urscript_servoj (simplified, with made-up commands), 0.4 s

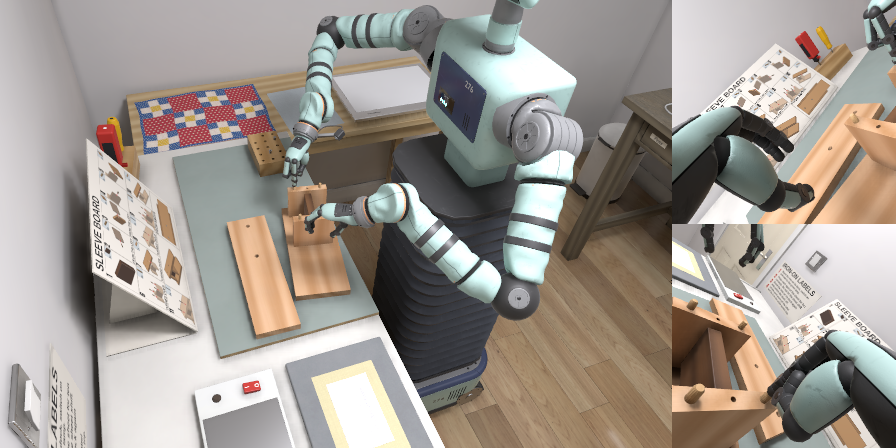R joints 43 64 -67 122 31 -35 65, 421 -117 1000, 20 28 -94, 74 59 33, 0, tips 18 37 68, 15 40 105, 5 36 63. L joints 22 41 -34 128 45 -72 58, 422 98 1036, 23 -25 -94, -86 41 -32, 36, tips 13 -15 105, 18 -64 106, 4 -64 105. Torso joints 370. Base. Camera 721 860 1867, -28 -65 -70, -93 35 5
right: servoj([0.7582, 1.1240, -1.1647, 2.1318, 0.5485, -0.6060, 1.1321])
right: rq_move(255)
right: set_thumb([0.018, 0.037, 0.068])
right: set_index([0.015, 0.040, 0.105])
right: set_middle([0.005, 0.036, 0.063])
left: servoj([0.3861, 0.7218, -0.5959, 2.2412, 0.7801, -1.2630, 1.0078])
left: rq_move(141)
left: set_thumb([0.013, -0.015, 0.105])
left: set_index([0.018, -0.064, 0.106])
left: set_middle([0.004, -0.064, 0.105])
set_torso([0.370])
set_base([0.000, 0.000, 0.0000])

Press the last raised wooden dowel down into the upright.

right: servoj([0.8123, 1.1332, -1.1576, 2.1327, 0.6590, -0.6894, 1.1940])
right: set_index([0.014, 0.041, 0.105])
left: servoj([0.3989, 0.7599, -0.5508, 2.1388, 0.8586, -1.2306, 1.0104])
left: rq_move(139)
left: set_thumb([0.013, -0.014, 0.105])
left: set_index([0.018, -0.063, 0.106])
left: set_middle([0.003, -0.064, 0.106])
set_base([0.000, 0.000, -0.0006])
